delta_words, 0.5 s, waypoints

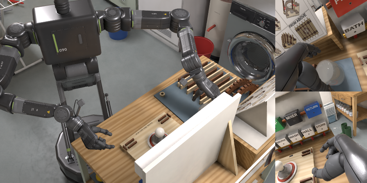R -140 1098 766, 80 57 18, 22 0 -98, 30, tips 15 16 124, 15 78 126, 7 44 74, -10 40 66, -21 39 60. L 286 1103 959, -1 100 0, -82 0 57, 96, tips 15 13 123, 21 -106 124, 4 -107 125, -12 -107 122, -28 -105 102. Base. Camera 2107, -2 72 69, 100 2 0

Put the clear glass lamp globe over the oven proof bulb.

R right 0 open 1t500500500i500501500m500500499r500500500l500500500 L right 14 down 21 away 8 ccw 5t500501500m500500500r500500500l500500500
